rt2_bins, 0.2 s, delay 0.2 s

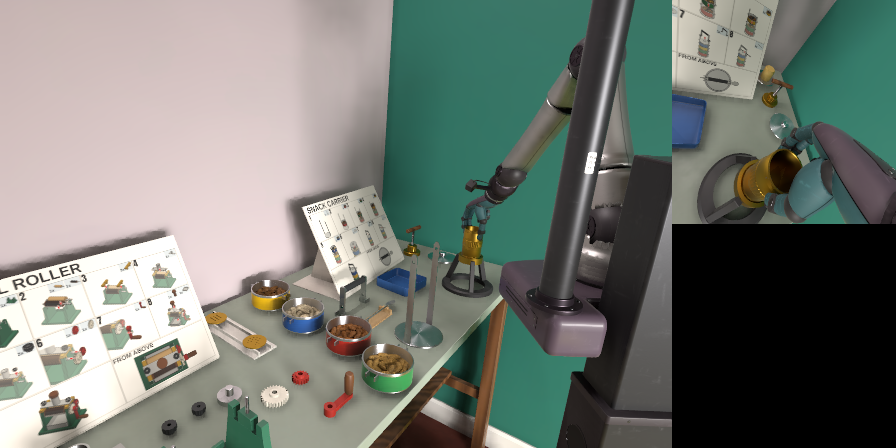R 519 117 185, 0 1 -100, 96 27 0, 49, tips 15 14 124, 25 78 125, 5 78 125, -10 43 56, -22 41 51. Base. Camera -717 520 582, 95 2 -30, 3 -100 2

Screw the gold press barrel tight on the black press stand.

0 128 128 128 128 127 100 164 128 128 128 128 128 128 128 128 128 128 128 128 128 128 128 128 128 128
